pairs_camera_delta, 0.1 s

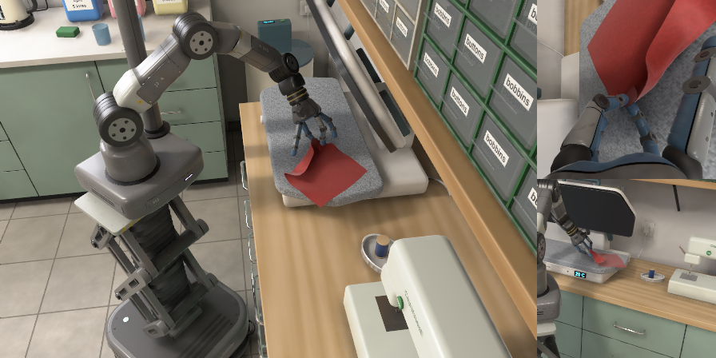R 147 -103 1268, 47 87 16, -49 11 86, 0, tips 0 -5 122, 100 0 105, 0 7 122, -52 0 123. Camera 897, -3 -74 -67

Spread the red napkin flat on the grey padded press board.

position x=-16 y=-18 z=+20 rotation rx=+1.2 ry=+1.5 rz=+2.7 thumb thumb_x=+0 thumb_y=+4 thumb_z=-2 index index_x=+0 index_y=+0 index_z=+0 middle middle_x=+0 middle_y=-8 middle_z=-5 ring ring_x=+0 ring_y=+0 ring_z=+0
